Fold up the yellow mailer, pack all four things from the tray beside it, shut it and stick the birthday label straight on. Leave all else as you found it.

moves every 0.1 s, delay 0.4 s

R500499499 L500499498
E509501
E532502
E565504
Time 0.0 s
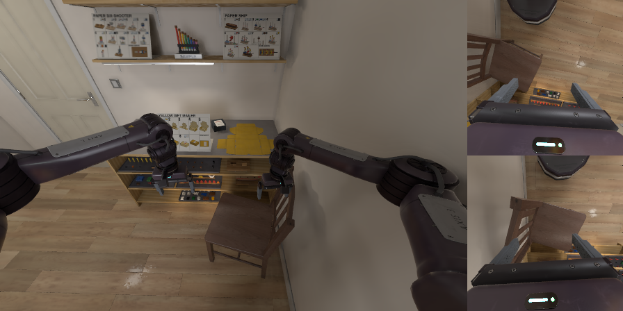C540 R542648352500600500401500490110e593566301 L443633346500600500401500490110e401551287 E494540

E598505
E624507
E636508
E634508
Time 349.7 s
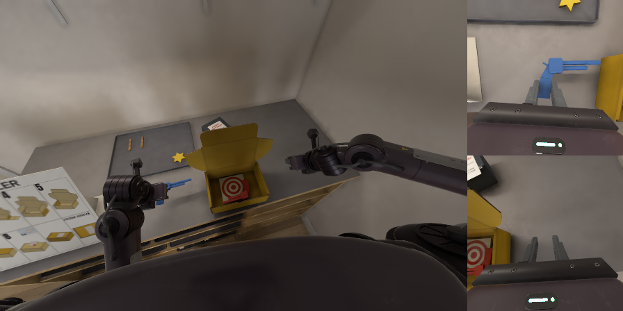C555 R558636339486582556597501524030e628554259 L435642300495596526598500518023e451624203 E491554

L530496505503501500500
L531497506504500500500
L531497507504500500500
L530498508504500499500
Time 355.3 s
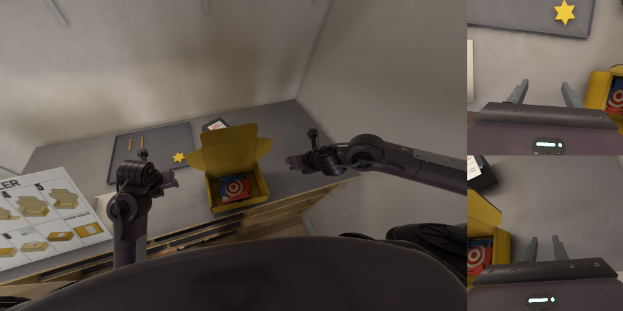C555 R558637339486582556597501524030e628554259 L434641312492596525595500532068e444628219 E491554

L494505532500496500500
L498504533500497500500
L498504533501497500500
L499504534501497500500
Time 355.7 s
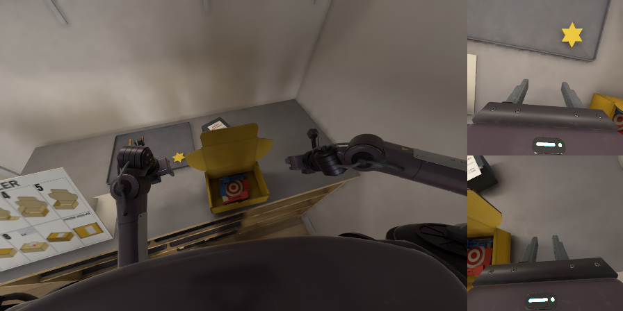C555 R558636338486582556597501524030e628554259 L427644325490597524592500538068e441628232 E491554

L500505533501497500500
L505507530501497500500
L509509525501498500500
L511509523502499501500
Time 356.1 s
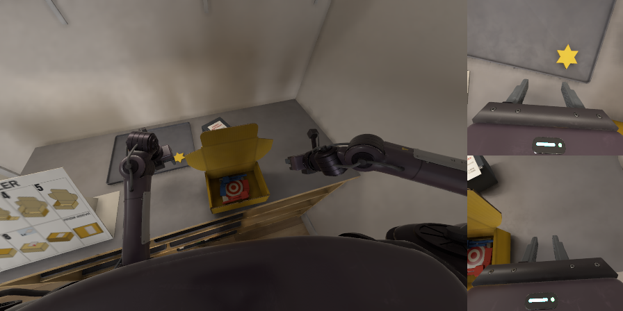C555 R558637338486582556597501524030e628554259 L425646339489597523590500543068e437625245 E491554

L510509520502499501500
L505505511
L501501503
hold
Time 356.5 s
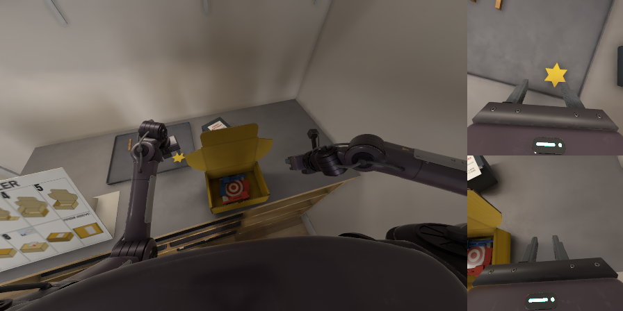C555 R558637338486582556597501524030e628554259 L428649351488597523589500546068e435623252 E491554

hold
L501510498
L503520498500501500500
L502522498
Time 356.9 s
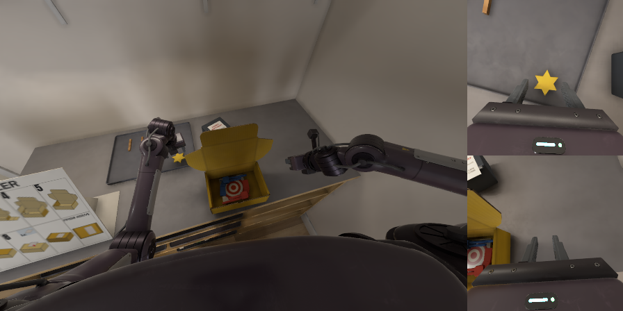C555 R558637338486582556597501524030e628554259 L430652357487596524588500547068e434621256 E491554

L500517498
L499509498
hold
hold
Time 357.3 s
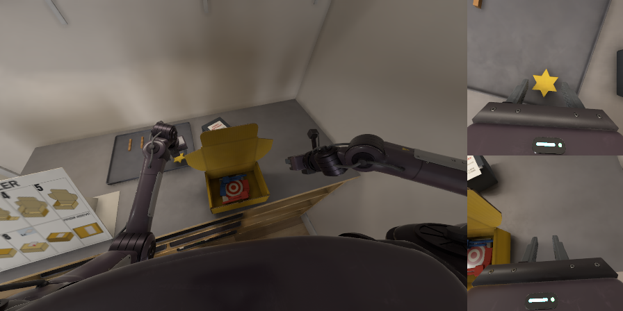C555 R558637338486582555597501524030e628554259 L431657357487596524589500546068e434621255 E491554

L499500499500500500496
hold
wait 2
L500499499500500499496
hold
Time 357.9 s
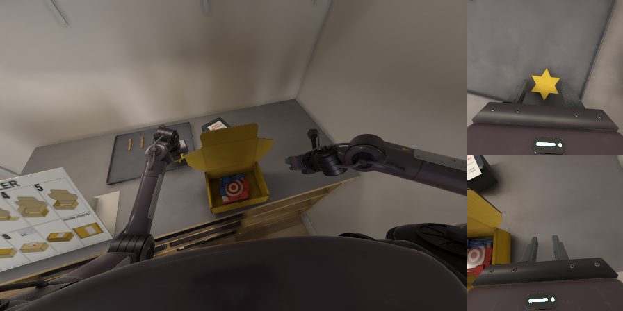C555 R558637338486582556597501524030e628554259 L431661357487596524589500546068e433622254 E491554

L499499499501500500496
L499499499
L499499499500500500496
hold
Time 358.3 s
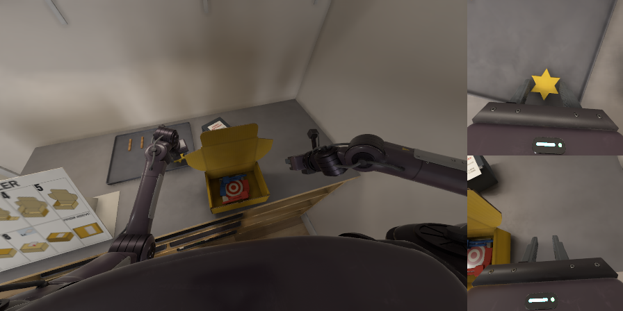C555 R558637338486582556597501524030e628554259 L431661357488596524589500546060e434622254 E491554

L500500499500500500496
hold
hold
L499500499500500500496
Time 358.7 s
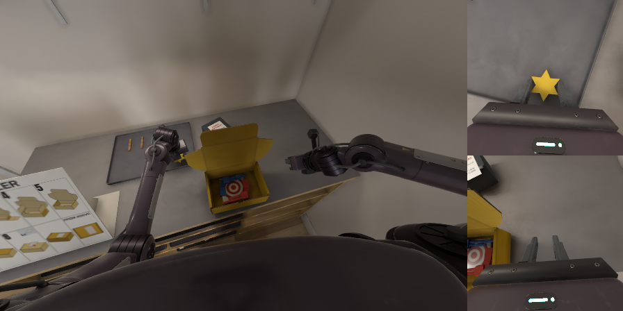C555 R558637338486582556597501524030e628554259 L431661357487596525589500546052e434622254 E491554

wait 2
L499493499
L499486498500500500505
L497481494
L496480490
L495479488
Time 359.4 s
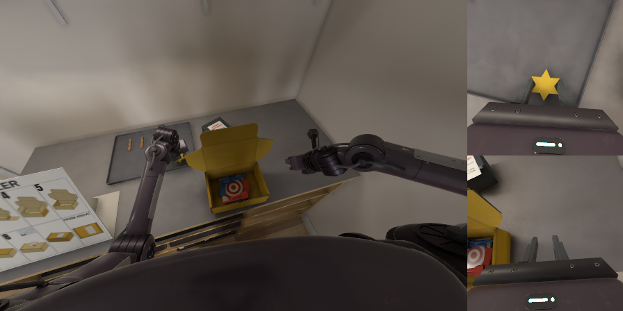C555 R558637338486582556597501524030e628554259 L431660357487596524589500546050e434622254 E491554

L494481489
L496489493
hold
L499499499
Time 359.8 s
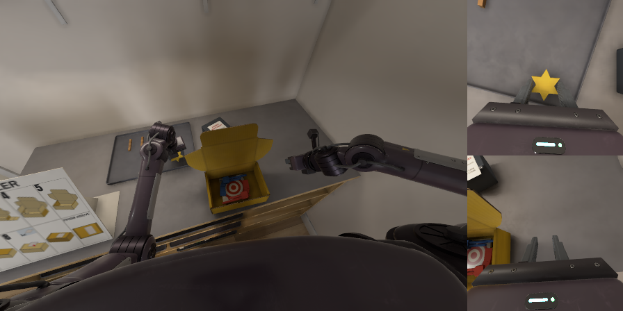C555 R558637338486582556597501524030e628554259 L430652354487596525589500546050e435623253 E491554

hold
L498499497
L494496490500501500500
L490492483499502500500e500503490
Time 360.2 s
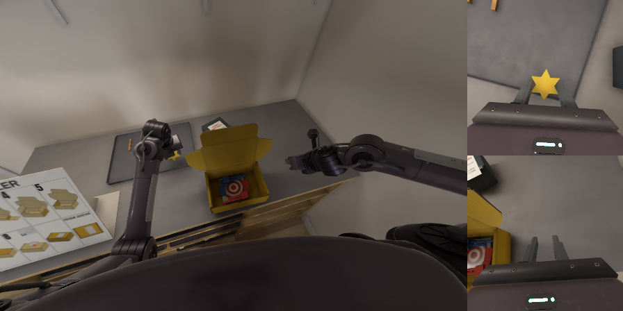C555 R558637338486582556597501524030e628554259 L429649352487596525589500546050e435623252 E491554

L489491479499502499500e501504488
L489491477499502499500e503505487
L495493469499503500500e507507479
L500495460499503500500e509508470
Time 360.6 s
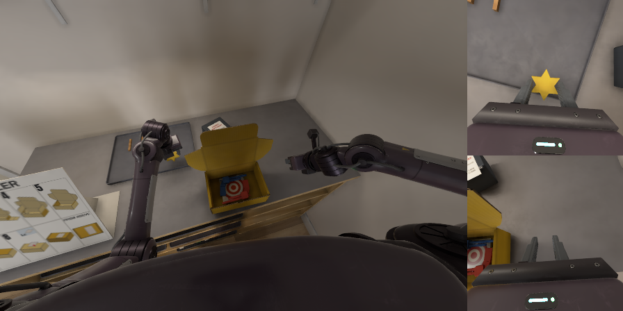C555 R558637338486582555597501524030e628554259 L428648350487596525589500546050e435623251 E491554

L502495454500504500500
L503494453500504500500
L509495459500504500500
L515496466500504500500
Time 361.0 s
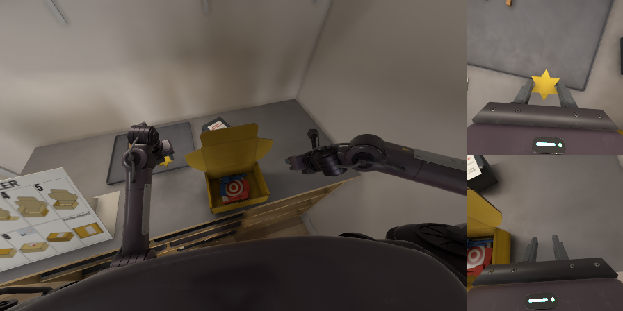C555 R558637338486582555597501524030e628554259 L425644340489596524591500542050e437626243 E491554

L519496469500504500500
L519496470500504500500
L519496471500504500500
L519496473500504500500
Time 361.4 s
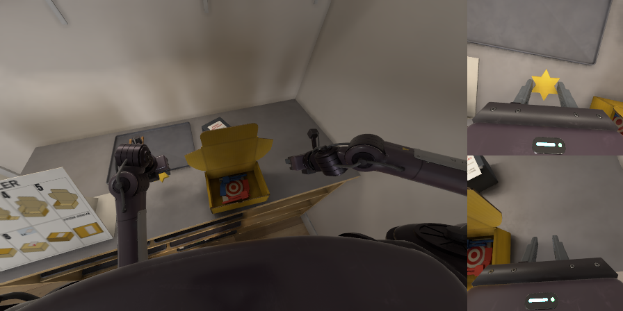C555 R558636338486582556597501524030e628554259 L427642321490596525593500537050e443628227 E491554

L525496484501504500500
L531495496501503500500
L534495501500502500500
L534496502500502500500
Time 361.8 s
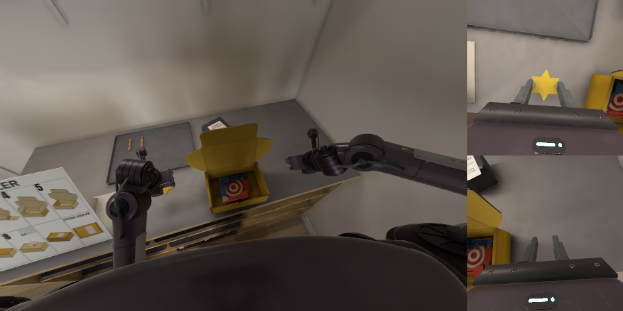C555 R558636338486582556597501524030e628554259 L437640307492596526595500530050e444626210 E491554

L534497502501502499500e489502517
L534497503501502499500e492502519
L535498505
L536499508
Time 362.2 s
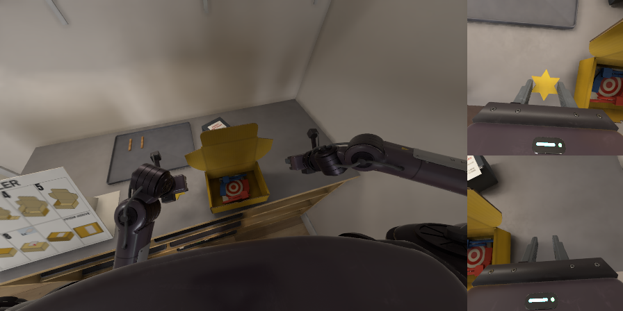C555 R558636339486582556597501524030e628554259 L449638305492596527596500527050e439627211 E491554

L536500509
L536501509
L536500509
L536499509
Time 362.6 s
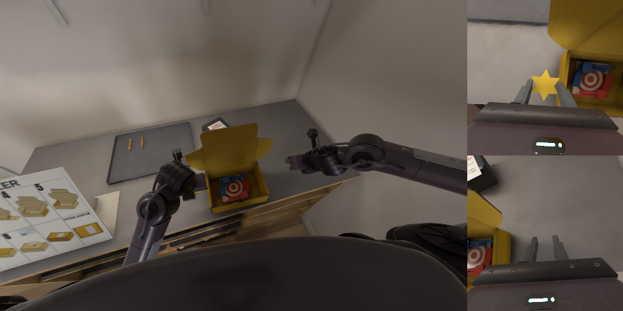C555 R558636339486582556597500524030e628554259 L467637307493596529597500524050e435628223 E491554

L536499509
L536502509
L535513508
L531526506
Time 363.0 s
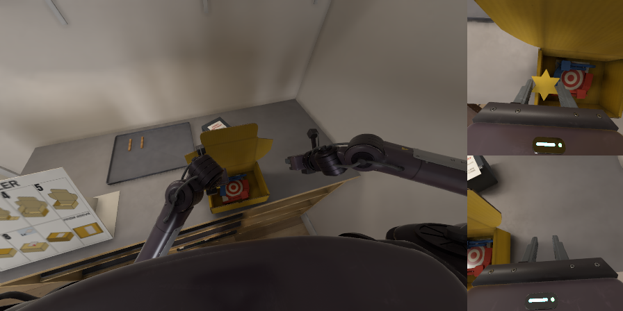C555 R558637338486582555597501524030e628554259 L483637312493596528597500524050e439627235 E491554

L518536504499500499500
L506539502
L500531500499501499500
L498519498
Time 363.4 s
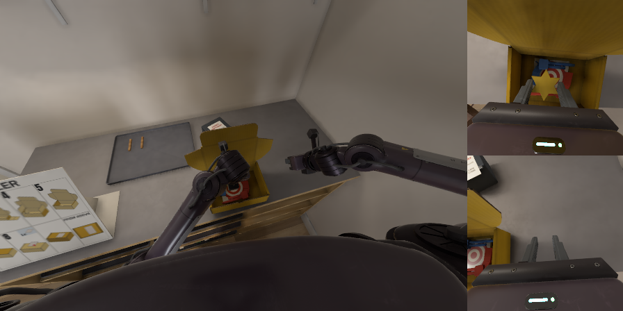C555 R558637338486582556597501524030e627554259 L497640316492596528597500524050e443626243 E491554

L499512498
L500509498
hold
hold
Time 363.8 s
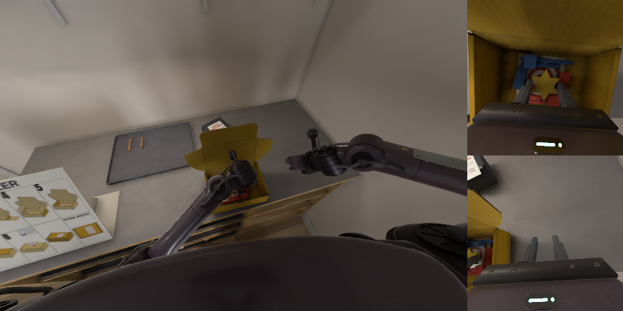C555 R558636338486582556597501524030e628554259 L502656317493596527597500524050e441626244 E491554

L498505498500500500505
hold
hold
hold
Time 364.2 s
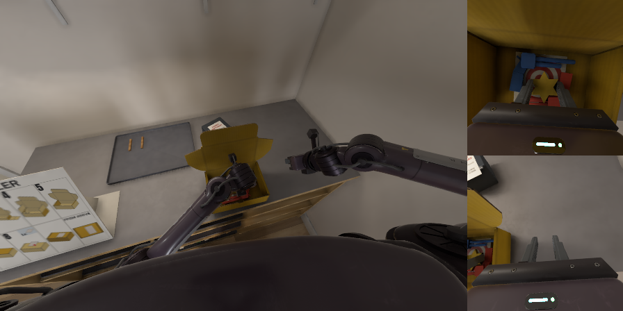C555 R558637338486582556597501524030e628554259 L502658317494596527597500524048e440626244 E491554

hold
L498505498499500500500
hold
hold
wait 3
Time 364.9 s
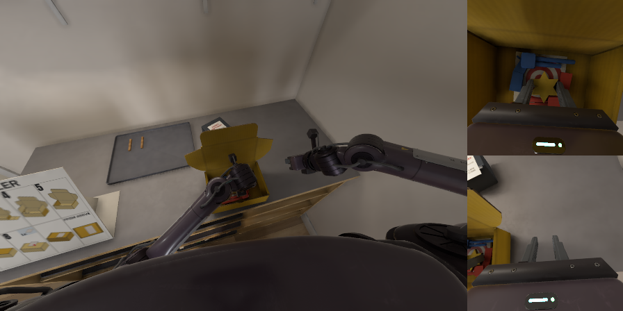C555 R558636338486582556597501524030e627554259 L502658317494596528597500524047e440626244 E491554

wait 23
L497501499
L495498501
L493499504
L491502506500500500505
L493504504
L496507502
hold
hold
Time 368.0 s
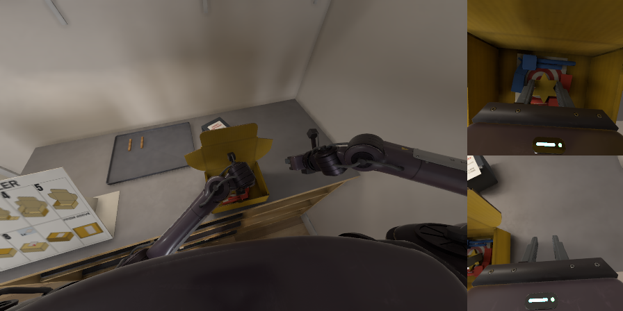C555 R558636338486582556597501524030e627554259 L501657318494596527597500524043e440626244 E491554

hold
L498507500499499500505
hold
L498507500500500500500
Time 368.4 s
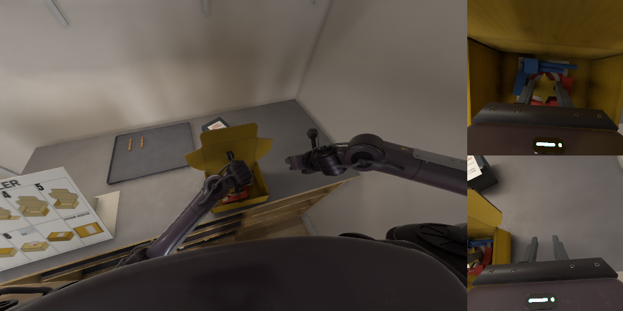C555 R558636339486582556597501524030e627555260 L500657320494596527597500523042e440626244 E491554

hold
L497507499500500500505
L496507498499499500505
L497505499499499500505
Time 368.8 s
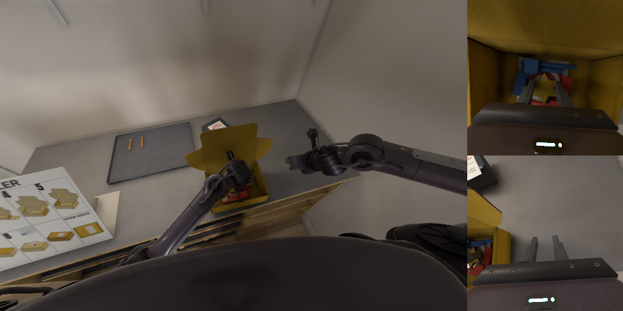C555 R558637339486582556597501524030e627555260 L500657320494596527597500524040e441626245 E491554

hold
L499505499500500500505
hold
L499505499500500500533
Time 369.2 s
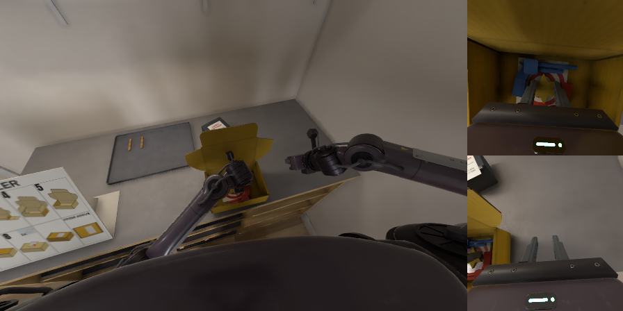C555 R558637339486582556597501524030e627554260 L500658320494596527597500524031e440626244 E491554

hold
hold
hold
hold
L497505498
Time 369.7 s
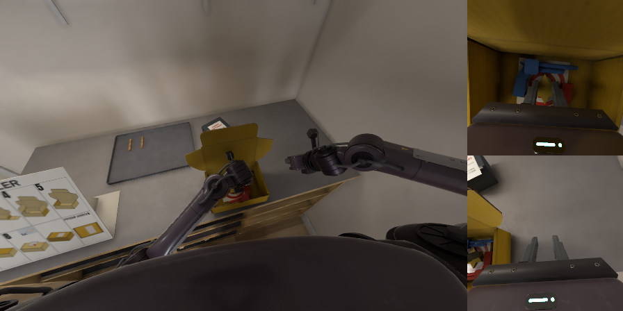C555 R558636339486582556597501524030e628554260 L500658320494596527597500524027e441626244 E491554

hold
hold
hold
hold
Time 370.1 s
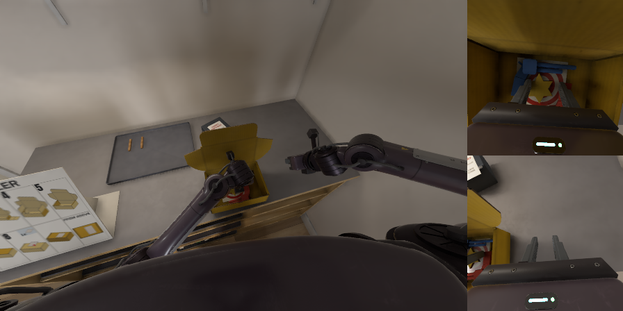C555 R558637338486582556597501524030e627554259 L500658320494596527597500524059e440626244 E491554

L497491497501500501500
L497477495
L497468496502500500500
L496467495503500500500
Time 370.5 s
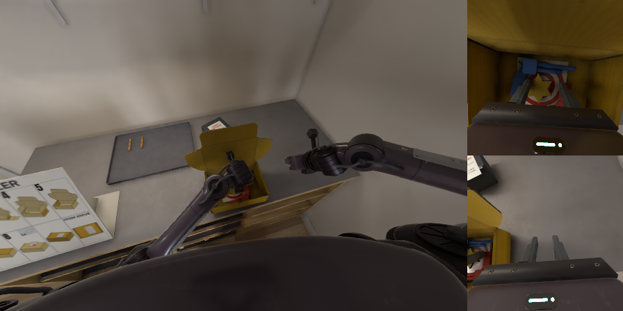C555 R557636338486582556597501524030e627554259 L500658320494596527597499524059e440626244 E491554

L495467494e502499504
L495470494502500501500e502499504
L496482496
L498494498
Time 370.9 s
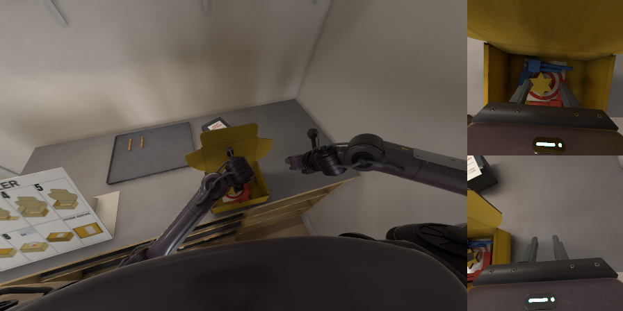C555 R558636338486582556597501524030e628554259 L499648318493595529597500524060e442626244 E491554

L499499499
hold
L502500500500500500496
L512504500498501499500
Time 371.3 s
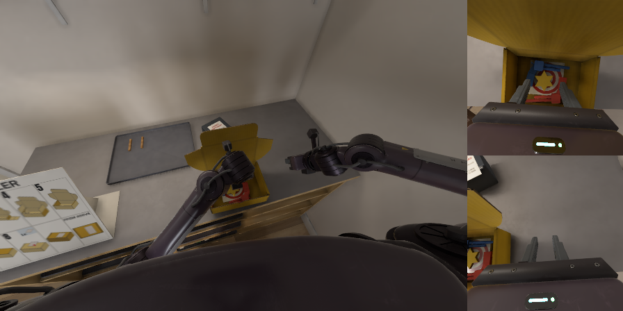C555 R558636338486582556597501524030e627554259 L498638316492595532597500524060e442626244 E491554

L524507501497503499500
L529509501496504499500
L527511500496503499500
L517516499497502499496
L507521498
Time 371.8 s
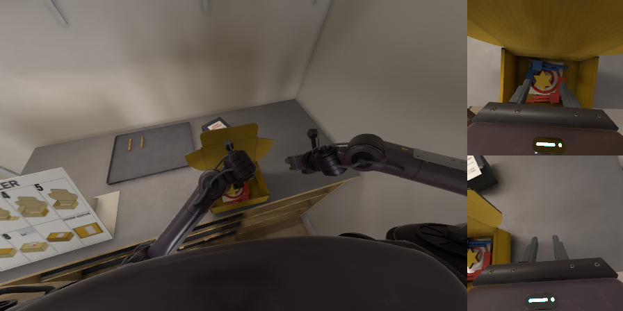C555 R558636338486582556597500524030e628554259 L502639317493595530597500523060e446625246 E491554

L502525498499500499496
L502525499
L501521499500500499496
L500517498
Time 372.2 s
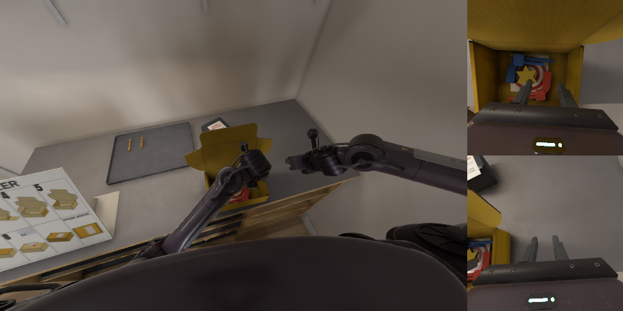C555 R558637338486582555597501524030e627554259 L511644317494597525598501519052e451624248 E491554

L499514498500500500496
L499511499
L498506499500500500496
L498506499
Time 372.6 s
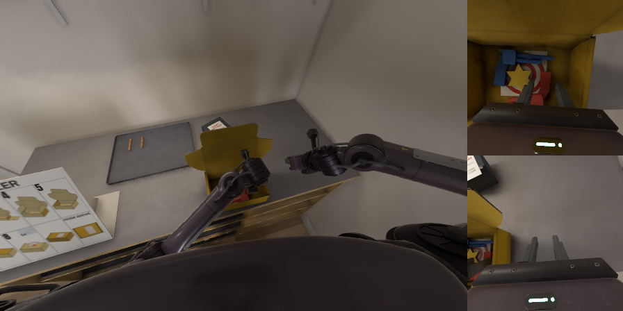C555 R558636338486582556597501524030e627554259 L512656317495597524598500519044e448625247 E491554

hold
hold
L500503500500500499496
L501500500
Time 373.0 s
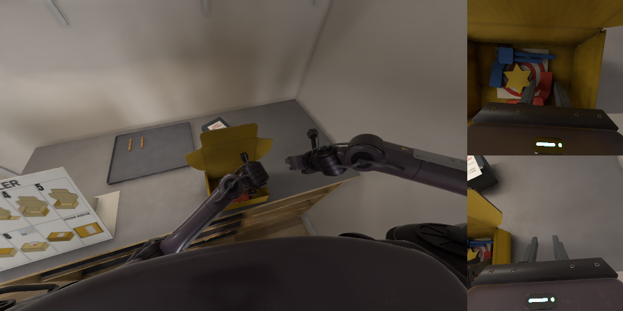C555 R558636339486582556597500524030e628554260 L512658318495597524598501519036e448625248 E491554

L502499500500500498496
L502500500
L501503499
L500505498
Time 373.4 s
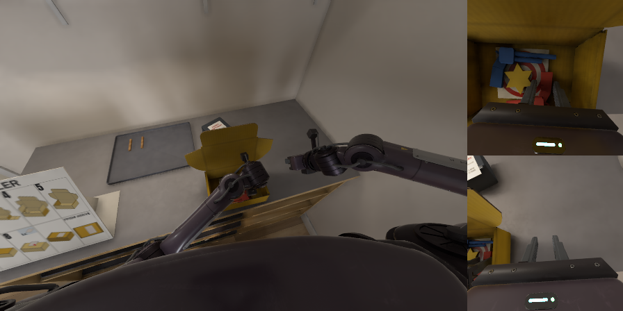C555 R558637339486582556597500524030e628554260 L512658317494597524598501519033e448625248 E491554

L498506498
L497505499
hold
hold
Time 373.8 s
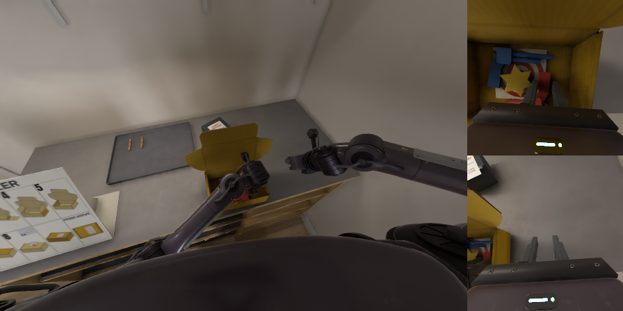C555 R558636338486582556597501524030e627554259 L513658317495597524598500519029e448625248 E491554

hold
hold
hold
hold
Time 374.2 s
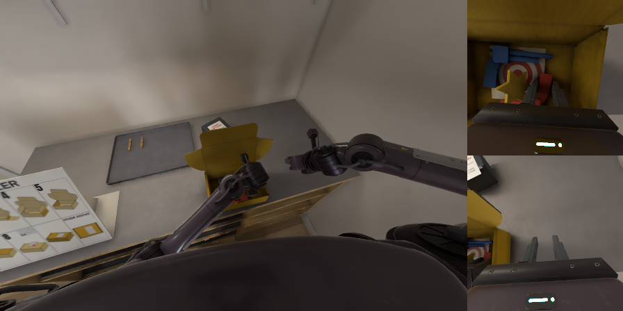C555 R558636338486582555597501524030e627554259 L513660317495597524598500519029e448625247 E491554

hold
L499494500
L499486500
L498477499501500500500
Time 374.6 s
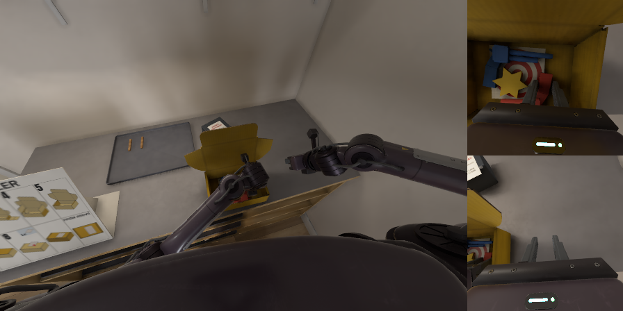C555 R558636338486582556597501524030e627554259 L513660317495597524598500519029e448625247 E491554

L496471499502500501500
L488470498503499501500
L481472497503497500500
L478474497503497501500e491501499
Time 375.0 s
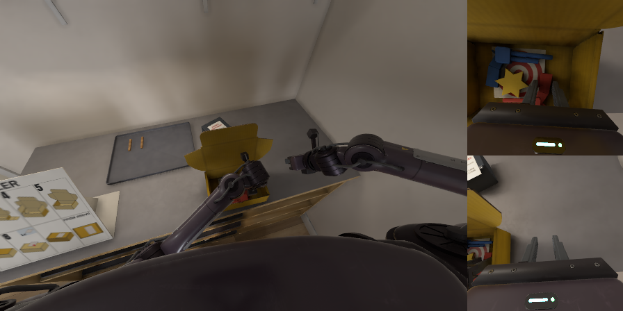C555 R558637338486582556597501524030e627554259 L513656317496597524598500519029e449625247 E491554

L479475497503497501500e491500502
L487484498
hold
hold
